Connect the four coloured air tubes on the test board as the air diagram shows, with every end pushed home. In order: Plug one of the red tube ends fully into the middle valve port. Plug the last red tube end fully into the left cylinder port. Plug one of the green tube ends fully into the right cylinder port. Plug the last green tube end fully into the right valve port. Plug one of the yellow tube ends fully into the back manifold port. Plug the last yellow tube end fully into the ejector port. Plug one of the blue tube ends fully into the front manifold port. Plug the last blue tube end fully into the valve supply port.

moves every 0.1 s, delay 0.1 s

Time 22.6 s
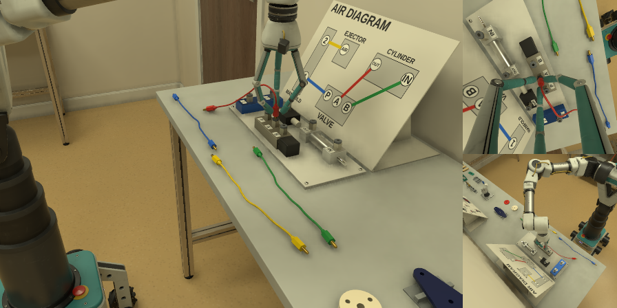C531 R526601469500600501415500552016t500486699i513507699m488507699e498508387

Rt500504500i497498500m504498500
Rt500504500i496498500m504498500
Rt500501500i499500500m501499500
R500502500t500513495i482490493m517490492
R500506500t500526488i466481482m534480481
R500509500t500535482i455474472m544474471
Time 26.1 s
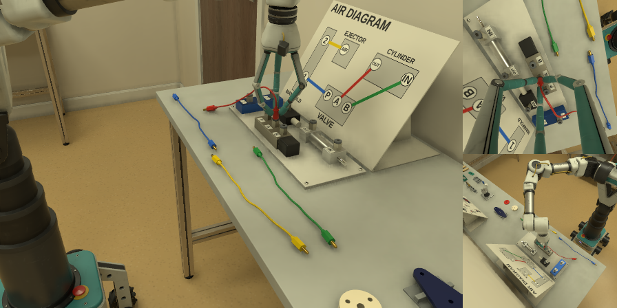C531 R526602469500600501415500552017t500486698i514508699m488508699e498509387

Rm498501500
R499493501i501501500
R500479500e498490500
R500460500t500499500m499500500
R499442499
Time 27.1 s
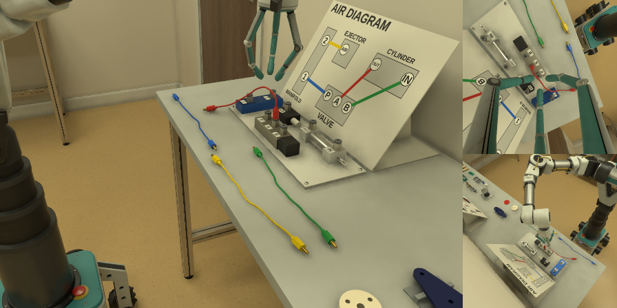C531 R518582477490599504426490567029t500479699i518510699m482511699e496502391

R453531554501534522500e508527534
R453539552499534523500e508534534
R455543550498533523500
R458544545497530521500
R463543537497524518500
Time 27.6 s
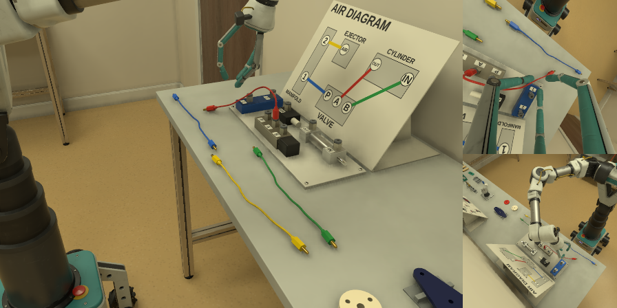C531 R500595497466593512466476591029t500479699i518510699m482511699e499511403

R470540527497517513500
R478535517
R486526509500505503500
R492515504
hold
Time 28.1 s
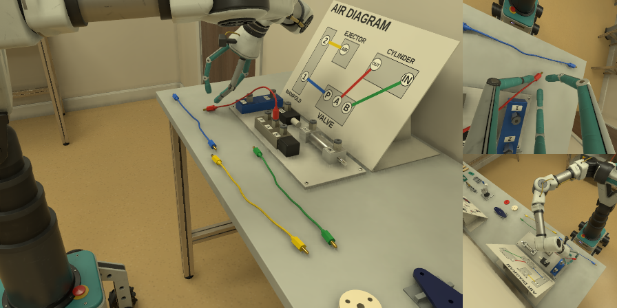C531 R490609507455588517487475596029t500479699i518510699m482511699e500523410

R498501500500500500500
hold
hold
R495505501
R491512501
R489517500
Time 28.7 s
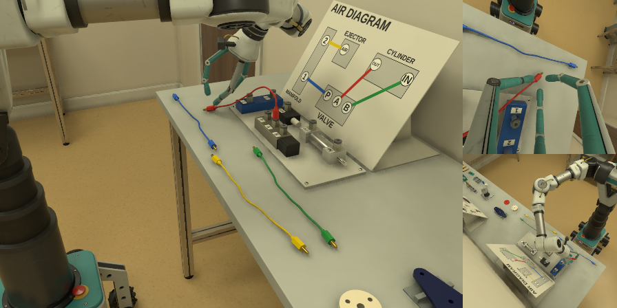C531 R489610507455588517488475596029t500479699i518510699m482511699e500525410

R489517500500500499500
R493515500
R495512500
hold
hold
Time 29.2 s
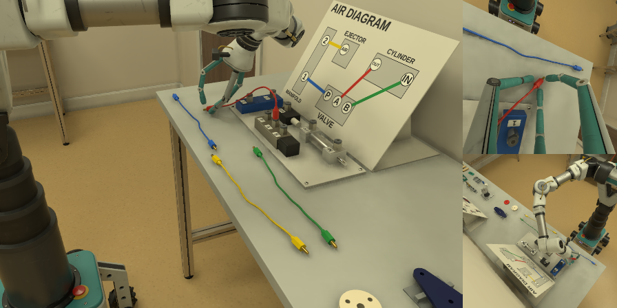C531 R486617507456588517487475596029t500479699i518510699m482511699e500528410

R499501500i499499500m501499500
Rt500505499i492495498m508495498
Rt500511497i485492495m514491495
Rt500498501i502502501m497501501
Ri508505503m492505503
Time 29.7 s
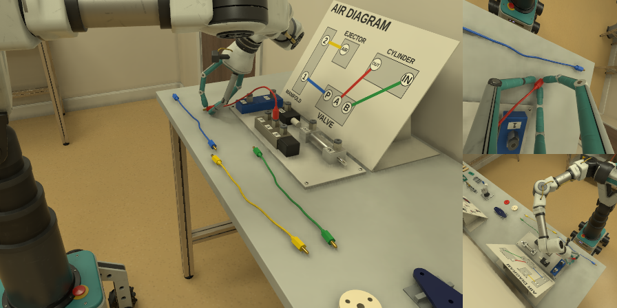C531 R486618507456588517487475596013t500485697i511506697m489506697e500528410

R499499500t500492503i509506503m491505503
R500501500t500493502i503502500m495503501
R500502500m496502501
Rt500494502i499499500
Rm497501501
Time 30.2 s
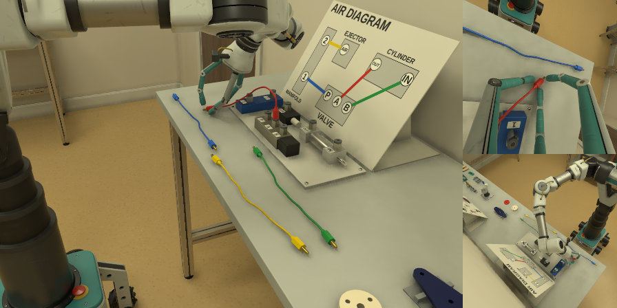C531 R486617507456588517488475596028t500481699i518511700m482511699e500528410

Rt500494502
Rt500493501
hold
Rt500503501i495497500m503497501
R499503499t500503500m504497500
Rt500504500i495497500m504497500
Rt500505500i495497500m505496500
R499501500i495497500
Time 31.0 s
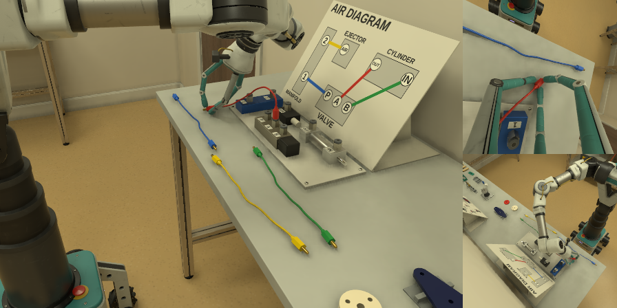C531 R486618507456588517487475596016t500486699i513508700m488508699e500528410

R499498499t500504500i500500499m504497500
R498495499t500502499i494496497m504497498
R498490500t500507497i487492495m511493495
R498485500t500508496i486492495m512492494
R498481500i490495496m511493495
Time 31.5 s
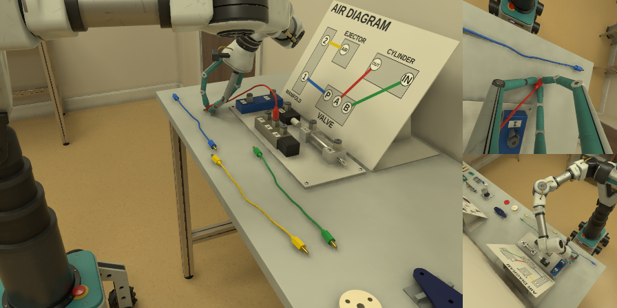C531 R486616507456588517487475596010t500488699i509505699m490507699e500528410

R498483499i492496497
Rt500508498m510493496
Rm510492496
hold
hold
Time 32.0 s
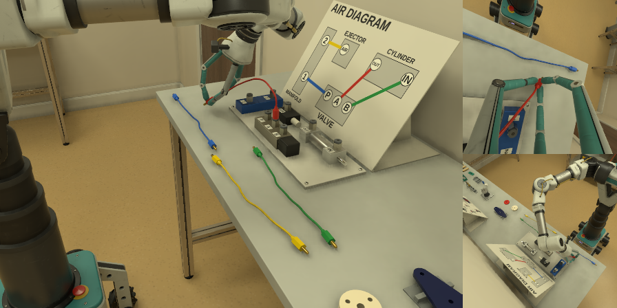C531 R486612506456588517487475596009t500488698i509505699m490506699e500525409

R506489496504493498500t500510497i489495496m513491494
R514480491508485495500t500515495i483491493m519487491
R522475485512477493500t500515494m520486490
R526478482515473491500
R528481480516471491500
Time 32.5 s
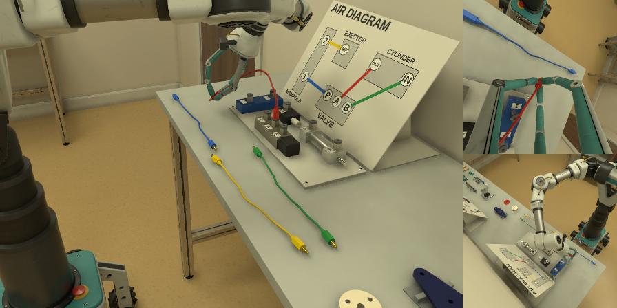C531 R491606503458589518470468590008t500489698i508505698m490506699e500523406

R530483479516470490500
R530484478516469490500
R529486479515469489500
R529486480515469489500
R528486481515469489500
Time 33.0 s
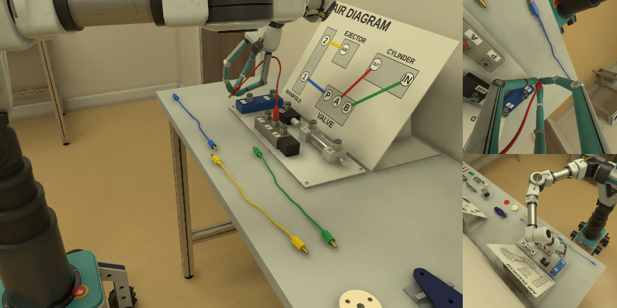C531 R505599494462590522429457556008t500489698i508505698m490506699e501523395

R529487481514469489500
R528489480514469488500
R529490479514469488500m520485490e499499486
R529490479514469488500e498501484
R530490478513469488500t500514495i481488491m520488491e499502488
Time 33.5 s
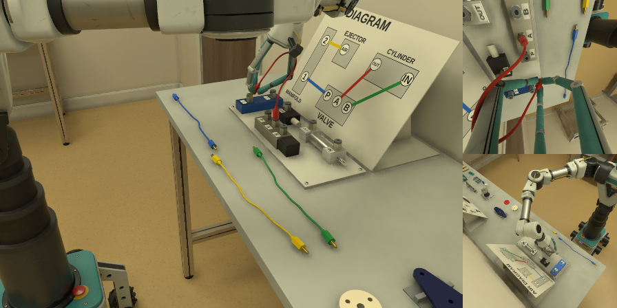C531 R516596486466591524409462516008t500489698i508505698m490506699e500523390

R530492478513469488500e499504488
R531495478513469487500
R531495478513469487500
R530495478512468487500
R530495478511468486500
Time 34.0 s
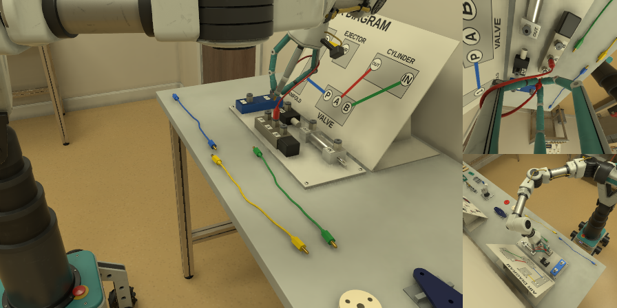C531 R530594476471591528408481464008t500489698i508505698m490507699e500525384

R531494479511468486500t500517494i478487489m523486489
R533493478511469486500t500519493i475484488m527484487
R537491477511469485500t500520491i474480485m532482484
R538490476511469485500t500519492m536483483
R534494482509473486500t500515494i490474490m540489483
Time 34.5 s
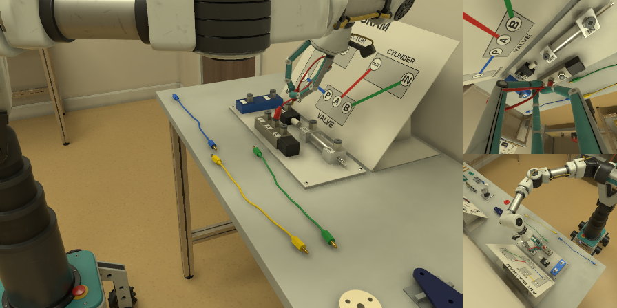C531 R541594469474592530429503430013t500504693i481511690m490491696e499527381

R524503490507478489500t500506499i500482498m521502494
R517509496505487493500t500504499i501484499m518502496
R513512497t500505499i501483499m519501495
R509508497t500505498i501483498m521501493
R508503497t500505498i502484498m521501492
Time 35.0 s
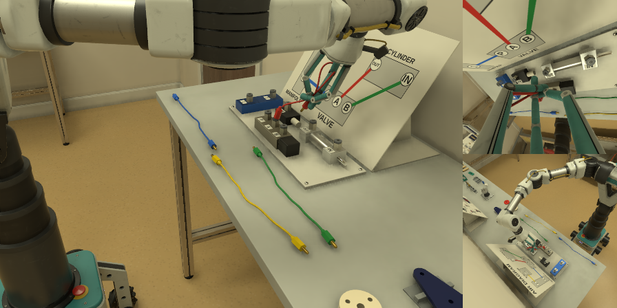C531 R547599466477592531449516415030t500516691i470500686m507483691e499530381

Rt500505498i502484498m521501492
Rt500505498
Rt500505498i502484498
Rm521501492
R505496499t500505497
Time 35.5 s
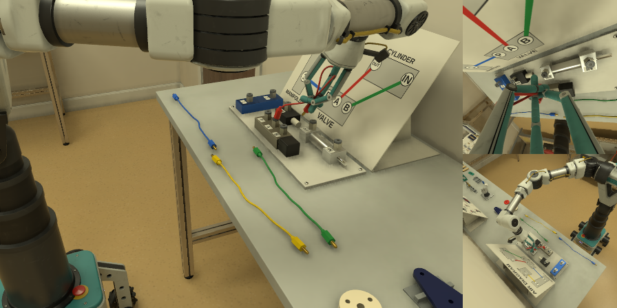C531 R547600465477592531450516415034t500518691i469499686m509481691e499531381

R499493501t500505497
R492490503
R485487506
R479486508499501500500
R474485511498501501500
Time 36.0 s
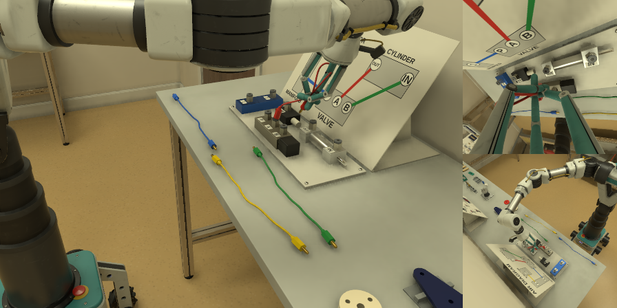C531 R545598466478592531449517415034t500517691i470498687m510480690e499530379

R470484513496501501500t500506497
R467483515493502502500t500503499i505488499m515505495e501486508
R466484515491502502500t500497503i513492505m507510501e502484513
R466487512489502503500t500494504i516494507m503512503e502485515
R466491507489502503500i515494506e502488513
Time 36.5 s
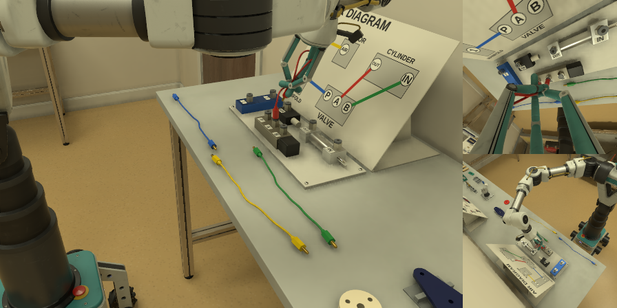C531 R533592471477594525447509416032t500517692i471498688m510480692e499524379

R468497503489502503500m505511501
R470501499489502503500t500495502
R472503497490502502500
R476504497491501502500t500496502i513493504
R483502498494501501500
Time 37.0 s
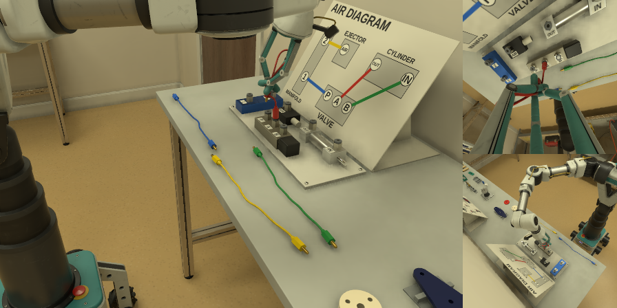C531 R520592470474596510444493417031t500516693i472498689m510480692e499520383

Rt500496502i514493505
Rt500497501i512493504m507510500
Rt500499500i509491502m509509498
Rt500502499i506490500m512507496
Rt500504498i504488499m515506495
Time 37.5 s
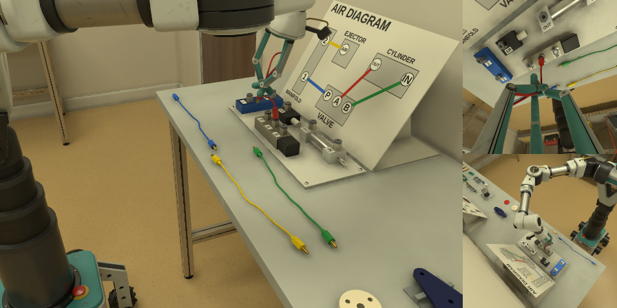C531 R518592469473596507444491418031t500516693i472498688m510480691e499520384

Rt500500499i504497501m507502497
Rt500485504i520506507m491511503
Rt500468507i537516511m473521508
Rt500466507i543520512m468525509
R499499500t500467505i538515508m472527507
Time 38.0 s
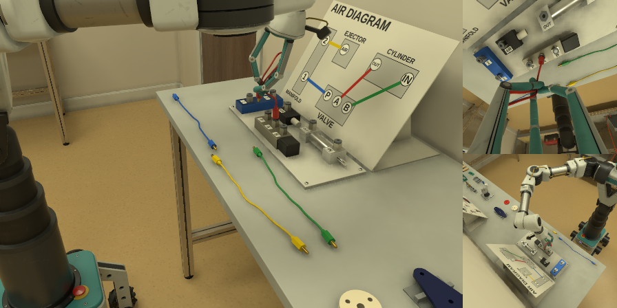C531 R518592470473596507444491418007t500500695i494509695m496482693e499520384

Rt500468505i520500502m473532507
Rt500473504i506494501m484532505
Ri499494500m503508501
Rt500496501m509497500
Rt500501500m508493499
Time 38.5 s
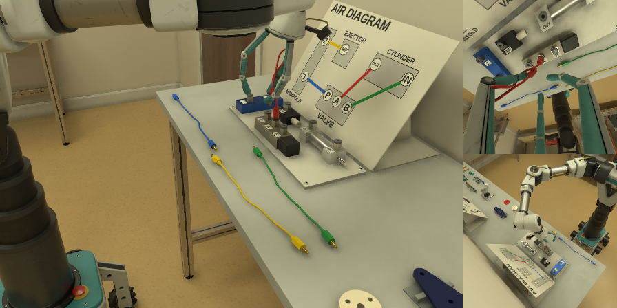C531 R518592469473596507444491418044t500466700i520511700m477515700e499520384

Rt500503500m504496499
Rt500505500
Rt500505500m501499500
Rt500505500
Rt500504500
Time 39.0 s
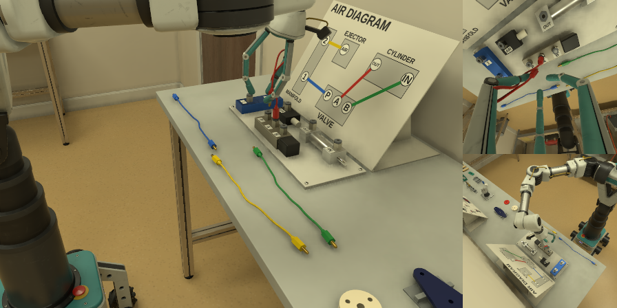C531 R518592469473596508444491418034t500474700i520511700m481511699e499520384

Rt500504500
hold
Rt500502500
R496500501t500501499
R492502501
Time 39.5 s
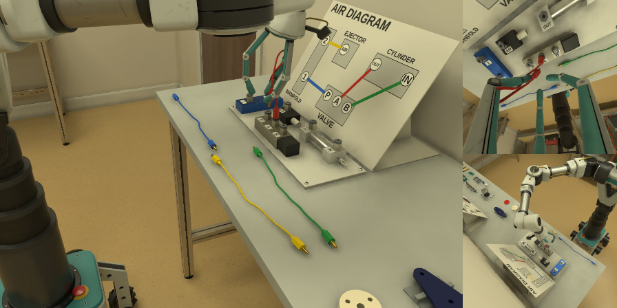C531 R518592470473596508444491418031t500479700i520511700m481511699e499520384

R488503502
R486504501
R484505502
R483506501
R481506502t500499501
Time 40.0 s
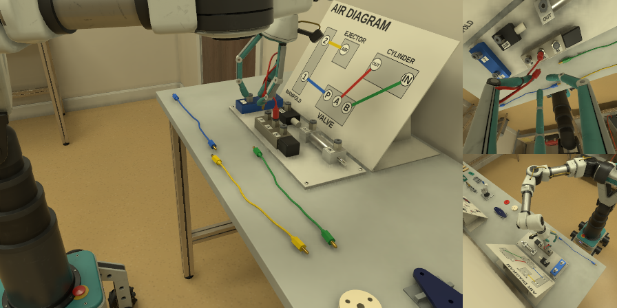C531 R514594470474596507444491418031t500479699i520511700m481511699e499520382

R479507503
R478508503
R478507502
R482505502
hold
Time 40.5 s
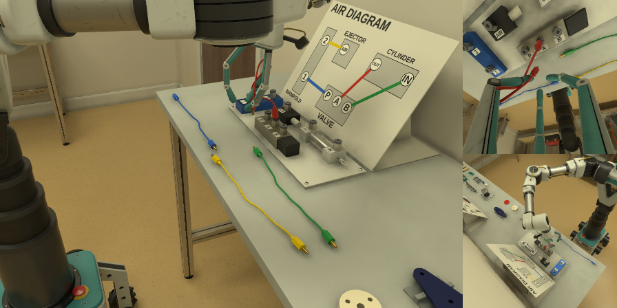C531 R506598470474596508443491418032t500478700i520511700m481511699e499522380

R492500502
Rt500500499
hold
hold
Rt500501500
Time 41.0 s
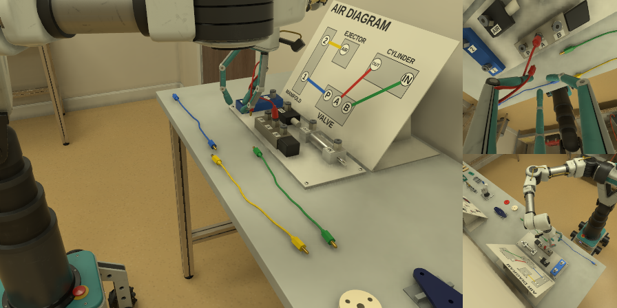C531 R505599470473596508443491418032t500477699i520511700m481511699e499522380

hold
hold
Rt500502500
hold
hold
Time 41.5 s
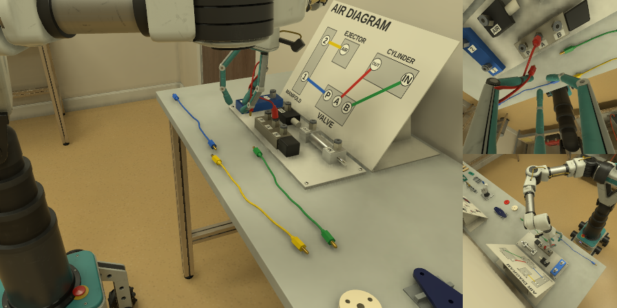C531 R505599470473596508443491418032t500477699i520511700m481511699e499522380

hold
hold
hold
hold
hold
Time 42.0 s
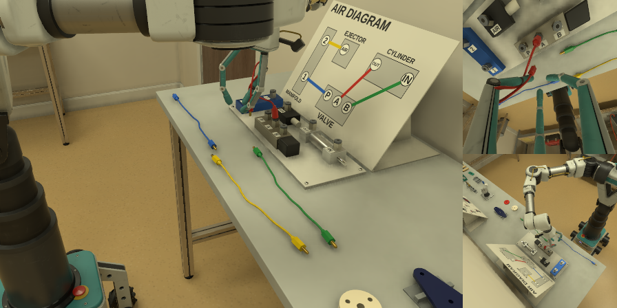C531 R505599470473596508443491418032t500478699i520511700m481511699e499522380

hold
hold
hold
hold
hold
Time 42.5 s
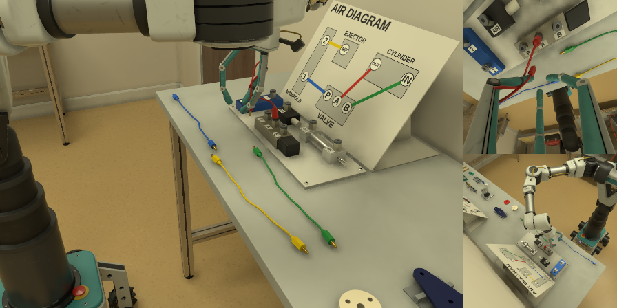C531 R505599470473596508443491418032t500478699i520511700m481511699e499522380

hold
hold
hold
hold
Rt500502500
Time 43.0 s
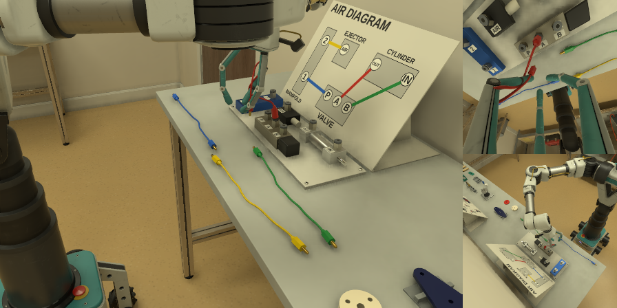C531 R505599470473596508443491418032t500478699i520511700m481511699e499522380

hold
hold
hold
Rt500501500
hold
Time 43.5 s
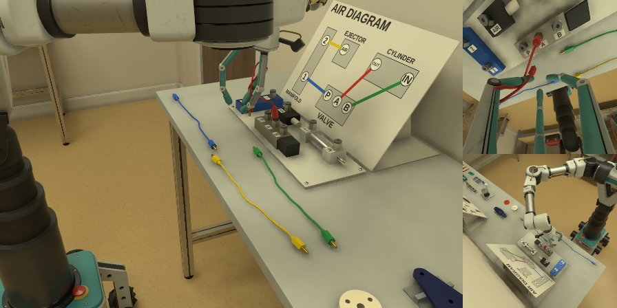C531 R505599470473596508443491418031t500479700i520511700m481511699e499522380

hold
Rt500501500
Rt500501500
Rt500501500
Rt500501500
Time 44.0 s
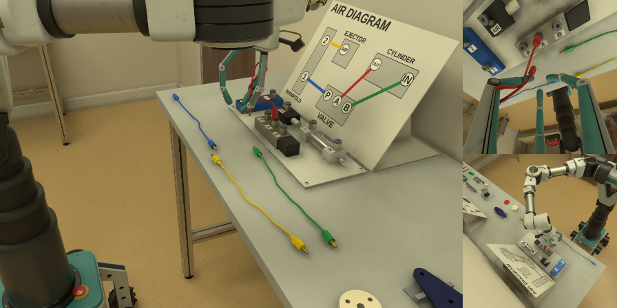C531 R505599470473596508443491418031t500478700i520511700m481511699e499522380

Rt500500499
Rt500500499
hold
Rt500500501
Rt500501501
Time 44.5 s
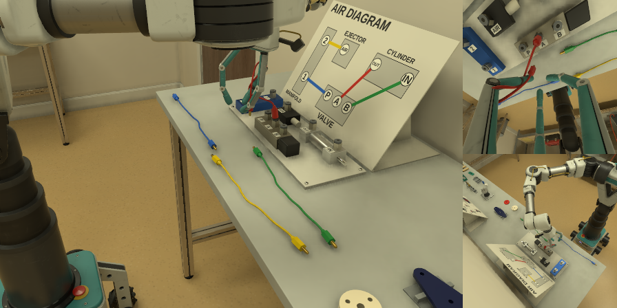C531 R505599470473596508443491418032t500477699i520511700m481511699e499522380

R494497503497510500500
R490497504493524499500e499492499
R486497505490536499500e499489500
R485497506489542499500e499488501
R486497507489545499500t500502499e499488502
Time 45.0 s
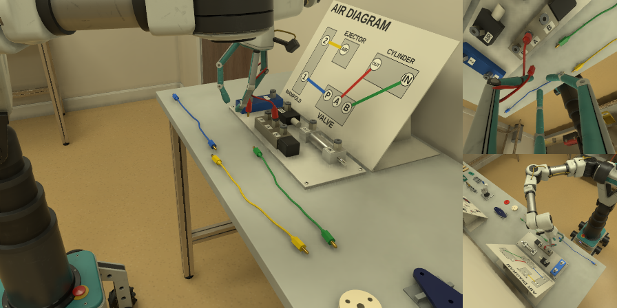C531 R503598471476597507424486437032t500477700i520511700m481511699e499520380

R488498508490545499500
R490498508490546498500t500503499
R492499508490546498500
R495500507491546498500
R496501507492546499500
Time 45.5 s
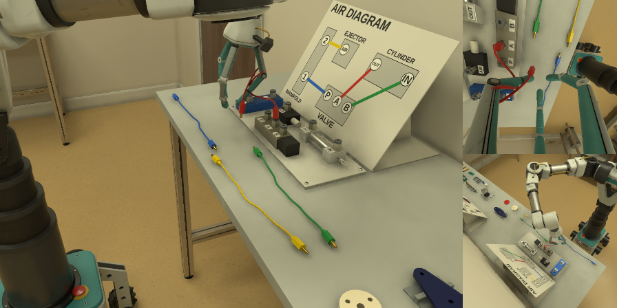C531 R499598474482598507402482498031t500479699i520511700m481511699e498515382

R498501506493546499500
R500501505493547499500e499489506
R503501505493547498500
R504501504494547498500
R504501504495547498500
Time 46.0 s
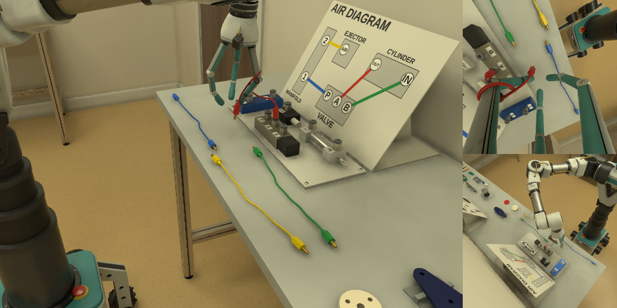C531 R500599476488599506421487560031t500479699i520511700m481511699e498511385

R505501502495547498500t500499500
R505502500496547498500
R506501500496546498500
R506501498497542498500e498490501
R505500498498536499500
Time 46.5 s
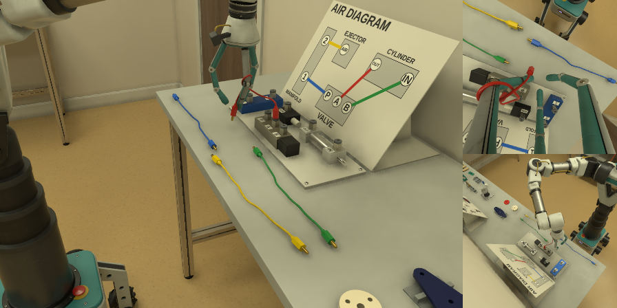C531 R503600477495600505474494596031t500478699i520511700m481511699e497507387

R503500498499532499500e495481502
R503499498499525499500e492471506
hold
hold
Rt500499500
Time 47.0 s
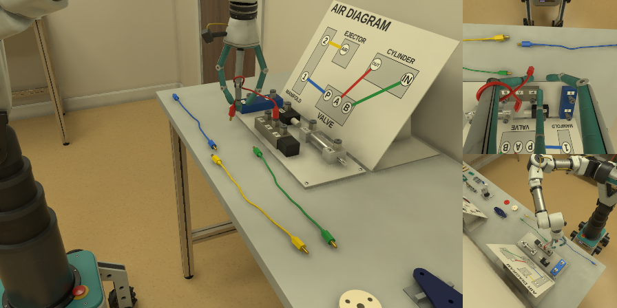C531 R505601476498600505511495599031t500478699i520511700m481511699e495498389

R500499499500501500500
hold
hold
hold
R496497504499494495500
R494495508498488491500t500500501e496486513
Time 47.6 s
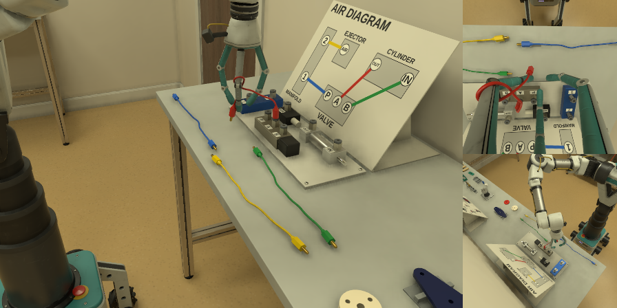C531 R506601476498600505511495599032t500477699i520511700m481511699e495498389

R493493512496483487500e495483521
R493492513495481487500e494482524
R493492514494480487500t500501500
R493492514494480487500
R493492513493481486500
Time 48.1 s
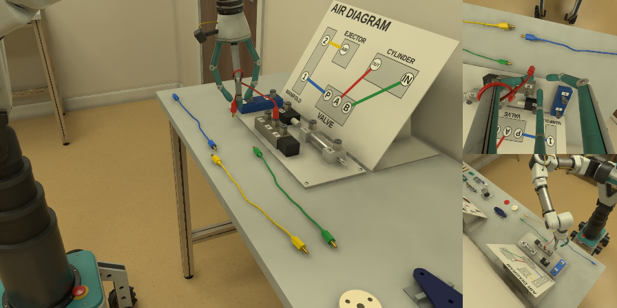C531 R505599480512599501490500599032t500478700i520511700m481511699e493491397

R493492513492481486500t500500499
R491490512491482487500
R489487513491482487500
R486483512490483486500
R483479512490484486500
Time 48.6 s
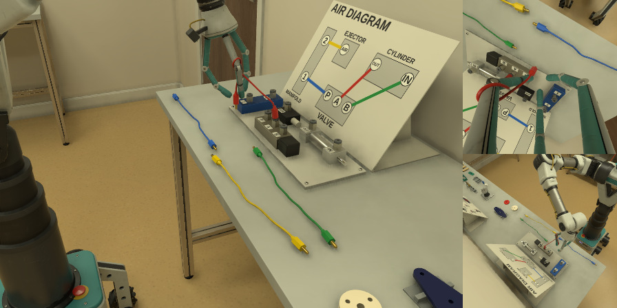C531 R504596484530595497464514592032t500477700i520511700m481511699e489485408

R480475510490487487500t500502499
R478472508491491488500t500503499
R476469506492494489500t500504499
R476469505493497489500
R478472504
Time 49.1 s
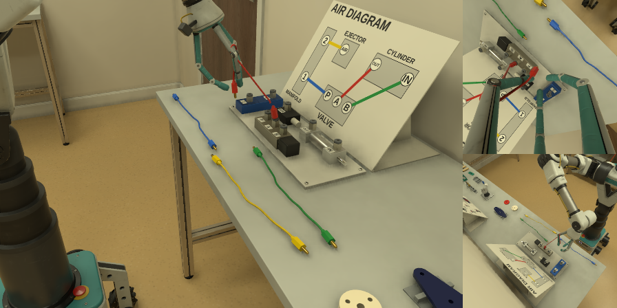C531 R501589487543590496449528581030t500480699i520511700m481511699e482475417

Rt500499500
R501500500497501498500t500498500
hold
hold
hold
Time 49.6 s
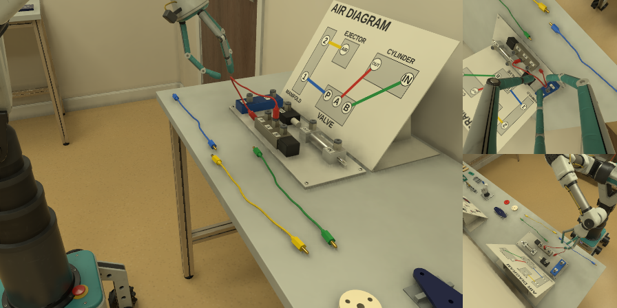C531 R497584487549587491451536580031t500478699i520511700m481511699e479473420

hold
hold
R498499502
hold
hold
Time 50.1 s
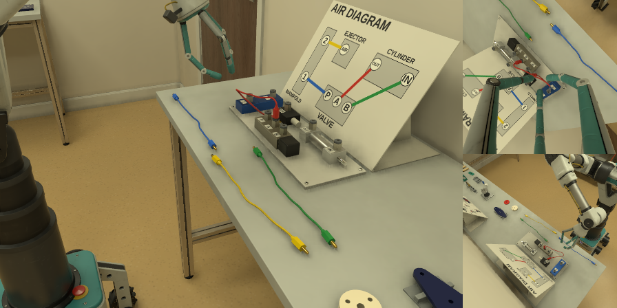C531 R497584487549586491452536580031t500478699i520511700m481511699e479473420

hold
hold
R506500503495490506500
R514500505490480511500
R521502506486473516500e519521483
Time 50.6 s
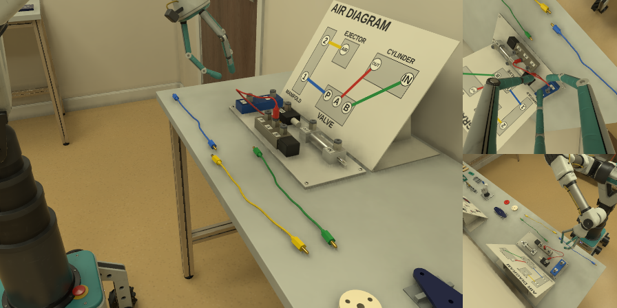C531 R498584488547588491447536576031t500478699i520511700m481511699e480473420

R523503506486469517500
R522503507487468518500
R522502508488467518500
R522502509490467518500
R523502509491466517500
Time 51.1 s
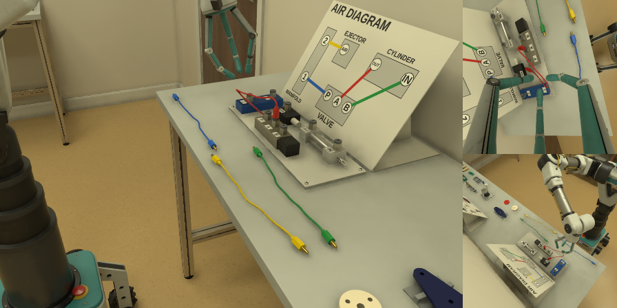C531 R507586490526596490410528535031t500478699i520511700m481511699e489485414

R522502508493465517500
R522503507494465518500
R522504507496465518500
R522505507497465518500
R521506507498465518500
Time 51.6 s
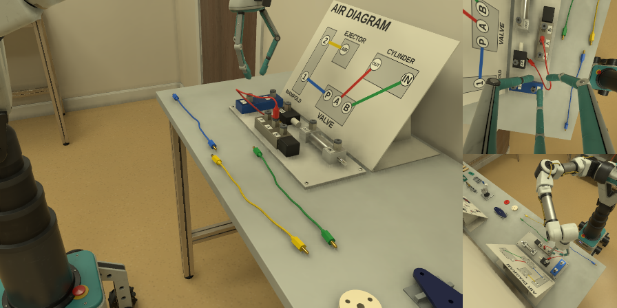C531 R514588492508599490401507491031t500478699i520511700m481511699e493495414

R519508507499465518500
R515512506501465518500
R512516504503465517500
R506521501504466517500
R501525499505468516500
